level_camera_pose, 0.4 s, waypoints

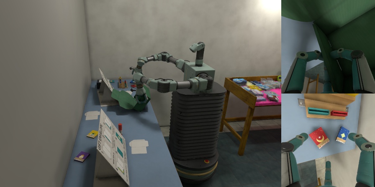R -55 782 2297, -27 90 35, 41 -22 89, 117, tips 0 -67 147, 58 33 147, -57 33 146. L 18 800 1653, 15 99 0, -1 0 100, 6, tips 0 15 132, 6 -7 130, -6 -7 130. Base. Camera 896, 0 40 92, 100 0 0
R486695824473590535541478589117t500500500i500500500m500500500 L504700663515599500499500600006t500500500i500500500m500500500 B500500500

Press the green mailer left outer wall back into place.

Ri499500500 L511704660480598499497500600000t500487490i489509489m507512492
